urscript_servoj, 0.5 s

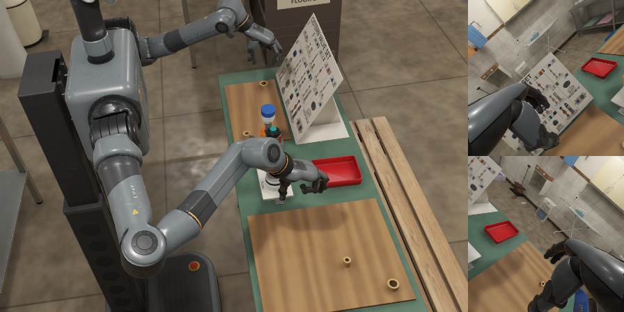R joints 6 75 -18 134 46 -65 46, 505 -264 248, 0 0 -100, 99 15 0, 85, tips 17 -4 124, 28 97 125, 6 97 125, -13 40 66. L joints 1 46 4 127 45 -82 14, 515 334 252, 0 0 -100, -98 19 0, 50, tips 17 -13 124, 27 -80 125, 6 -80 125, -13 -41 66. Torso joints 777. Base. Camera 283 -1166 1310, 4 71 -70, 99 -14 -8
servoj([0.1039, 1.3074, -0.3098, 2.3469, 0.7978, -1.1261, 0.7943]) # right
rq_move(30) # right
set_thumb([0.017, -0.004, 0.124]) # right
set_index([0.028, 0.097, 0.125]) # right
set_middle([0.006, 0.097, 0.125]) # right
set_ring([-0.013, 0.040, 0.066]) # right
servoj([0.0197, 0.7981, 0.0662, 2.2117, 0.7775, -1.4312, 0.2439]) # left
rq_move(121) # left
set_thumb([0.017, -0.013, 0.124]) # left
set_index([0.027, -0.080, 0.125]) # left
set_middle([0.006, -0.080, 0.125]) # left
set_ring([-0.013, -0.041, 0.066]) # left
set_torso([0.777])
set_base([0.000, 0.000, 0.0000])

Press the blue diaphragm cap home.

servoj([0.1018, 1.3070, -0.3090, 2.3457, 0.7975, -1.1234, 0.7934]) # right
rq_move(31) # right
servoj([0.0538, 0.7936, 0.0010, 2.2588, 0.7802, -1.4496, 0.2528]) # left
rq_move(90) # left
set_thumb([0.017, -0.007, 0.124]) # left
set_index([0.028, -0.086, 0.125]) # left
set_middle([0.006, -0.085, 0.125]) # left
set_ring([-0.013, -0.040, 0.066]) # left
set_base([0.000, 0.000, 0.0002])
